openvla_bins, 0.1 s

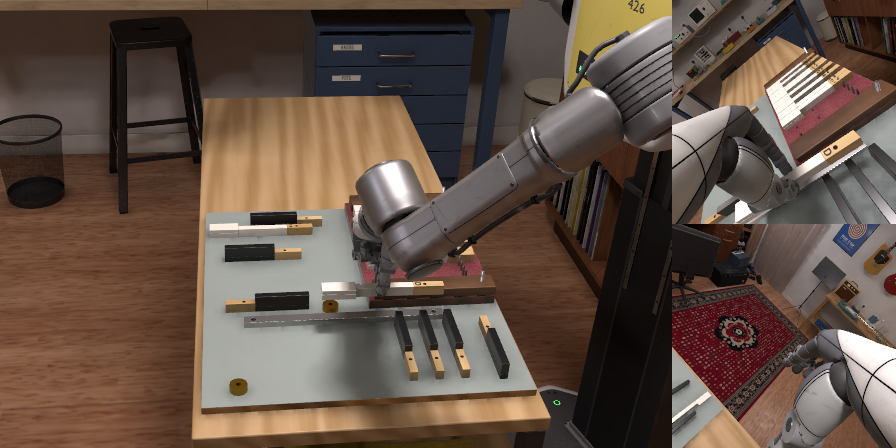R -107 -472 1399, -3 86 51, -93 17 -33, 104, tips 9 -10 133, 25 112 135, 7 113 135, -11 113 131. L 64 84 1269, -4 86 52, 11 52 -85, 1, tips 16 -38 134, 17 -61 136, 7 -49 68, -11 -46 61. Camera 810, 3 -86 -51

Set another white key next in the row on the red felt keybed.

128 128 128 128 128 128 255 128 128 128 128 128 128 128 128 128 128 128 128 139 119 144 128 126 127 1 128 128 128 128 128 128 128 128 128 128 128 128
